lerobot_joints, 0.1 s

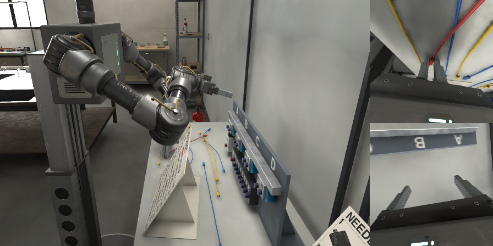R joints 58 17 -70 119 -22 -76 83, 577 35 432, 85 40 -36, -42 91 0, 110. L joints 33 49 -83 96 -42 -7 14, 307 231 16, -12 -50 -86, 97 -23 0, 14. Torso joints 931. Base. Camera 471 -1100 731, -4 93 -37, 100 4 0
{"right_j1.pos": 58.3, "right_j2.pos": 17.4, "right_j3.pos": -69.8, "right_j4.pos": 118.5, "right_j5.pos": -22.3, "right_j6.pos": -76.2, "right_j7.pos": 83.5, "right_grip.pos": 100, "left_j1.pos": 33.4, "left_j2.pos": 49.2, "left_j3.pos": -83.2, "left_j4.pos": 95.5, "left_j5.pos": -41.9, "left_j6.pos": -6.7, "left_j7.pos": 13.7, "left_grip.pos": 13, "t1.pos": 931.0, "forward.pos": 0.0, "left.pos": 0.0, "turn_left.pos": 0.0}

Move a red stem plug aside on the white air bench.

{"right_j1.pos": 58.3, "right_j2.pos": 17.4, "right_j3.pos": -69.8, "right_j4.pos": 118.5, "right_j5.pos": -22.3, "right_j6.pos": -76.2, "right_j7.pos": 83.5, "right_grip.pos": 100, "left_j1.pos": 33.4, "left_j2.pos": 49.2, "left_j3.pos": -83.2, "left_j4.pos": 95.5, "left_j5.pos": -41.9, "left_j6.pos": -6.7, "left_j7.pos": 13.7, "left_grip.pos": 24, "t1.pos": 931.0, "forward.pos": 0.0, "left.pos": 0.0, "turn_left.pos": 0.0}
